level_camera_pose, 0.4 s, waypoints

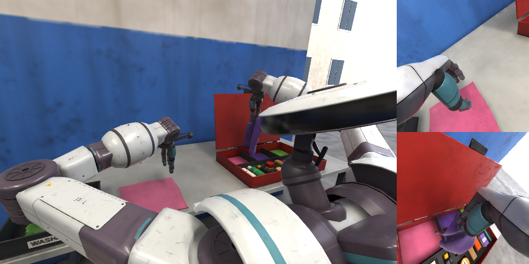R 345 229 1138, 0 100 0, 44 -1 90, 0, tips 21 42 153, 30 53 151, 4 61 155. L -135 429 864, 3 100 1, 35 0 -94, 65, tips 21 -15 154, 30 -101 155, 6 -100 155. Base. Camera 1361, 1 28 96, 100 -2 0
R586557534500600500544499590000t500500500i500500500m500500500 L466607466503600501535500406065t500500500i500500500m500500500 B500500500

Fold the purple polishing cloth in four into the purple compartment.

Rt503523491i498490495m502491495 Lt500501500i500499500
